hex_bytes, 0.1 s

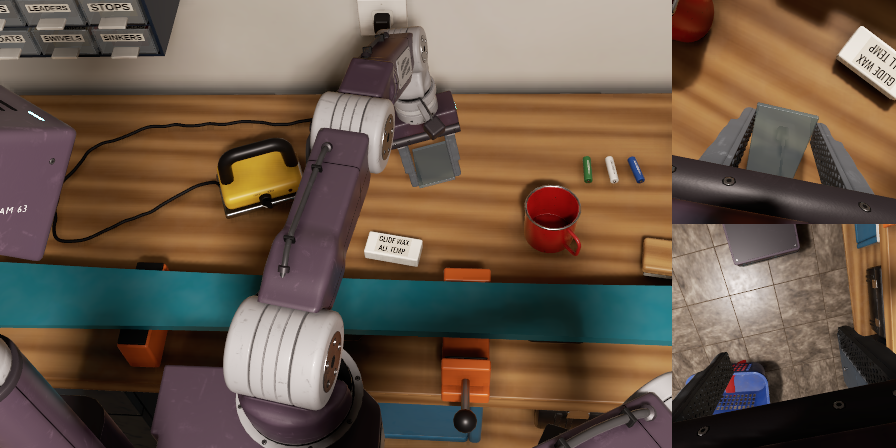R 185 940 256, 0 100 0, 9 0 100, 110. L 36 1181 898, 16 98 -9, -98 14 -13, 59. Camera 1266, -9 82 56, 99 11 0

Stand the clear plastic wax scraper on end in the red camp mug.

8008008008008008000008607BC7C087186F75F8E2
